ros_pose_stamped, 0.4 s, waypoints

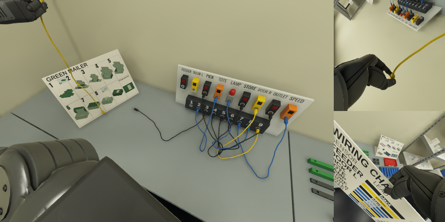R 287 -725 1404, -16 11 -98, 83 -52 -19, 0, tips 12 34 104, 17 44 105, 4 43 104, -10 42 102, -23 42 91. L 285 604 1432, 86 52 1, -52 86 0, 2, tips 12 -29 104, 13 -50 105, 5 -38 53, -8 -36 47, -18 -35 43. Base. Head 37 49. Camera 113 46 1540, 53 40 -75, 60 -80 0
right_pose: {position: {x: 0.2872, y: -0.7249, z: 1.4039}, orientation: {x: -0.870, y: -0.483, z: 0.044, w: 0.086}}
right_gripper: {position: 0.0000}
right_thumb: {thumb_x: 0.0124, thumb_y: 0.0338, thumb_z: 0.1035}
right_index: {index_x: 0.0171, index_y: 0.0436, index_z: 0.1049}
right_middle: {middle_x: 0.0038, middle_y: 0.0431, middle_z: 0.1037}
right_ring: {ring_x: -0.0101, ring_y: 0.0418, ring_z: 0.1022}
right_little: {little_x: -0.0227, little_y: 0.0420, little_z: 0.0909}
left_pose: {position: {x: 0.2846, y: 0.6038, z: 1.4321}, orientation: {x: -0.190, y: 0.676, z: 0.190, w: 0.687}}
left_gripper: {position: 0.0022}
left_thumb: {thumb_x: 0.0124, thumb_y: -0.0290, thumb_z: 0.1042}
left_index: {index_x: 0.0131, index_y: -0.0500, index_z: 0.1051}
left_middle: {middle_x: 0.0055, middle_y: -0.0376, middle_z: 0.0529}
left_ring: {ring_x: -0.0084, ring_y: -0.0360, ring_z: 0.0468}
left_little: {little_x: -0.0182, little_y: -0.0349, little_z: 0.0430}
base: {forward: 0.0000, left: 0.0000, turn_left: 0.000}
head: {pan: 0.649, tilt: 0.850}

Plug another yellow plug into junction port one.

right_pose: {position: {x: 0.2873, y: -0.7246, z: 1.4047}, orientation: {x: -0.871, y: -0.483, z: 0.044, w: 0.085}}
right_thumb: {thumb_x: 0.0147, thumb_y: 0.0638, thumb_z: 0.0856}
right_index: {index_x: 0.0152, index_y: 0.0224, index_z: 0.0928}
right_middle: {middle_x: 0.0044, middle_y: 0.0370, middle_z: 0.1006}
right_ring: {ring_x: -0.0103, ring_y: 0.0395, ring_z: 0.1008}
right_little: {little_x: -0.0226, little_y: 0.0419, little_z: 0.0909}
left_pose: {position: {x: 0.3658, y: 0.5631, z: 1.4025}, orientation: {x: -0.176, y: 0.693, z: 0.161, w: 0.681}}
left_gripper: {position: 0.0000}
left_thumb: {thumb_x: 0.0130, thumb_y: -0.0427, thumb_z: 0.0993}
left_index: {index_x: 0.0149, index_y: -0.0381, index_z: 0.1009}
left_middle: {middle_x: 0.0055, middle_y: -0.0376, middle_z: 0.0528}
left_ring: {ring_x: -0.0086, ring_y: -0.0354, ring_z: 0.0472}
left_little: {little_x: -0.0177, little_y: -0.0342, little_z: 0.0437}
base: {forward: 0.0001, left: 0.0000, turn_left: 0.000}
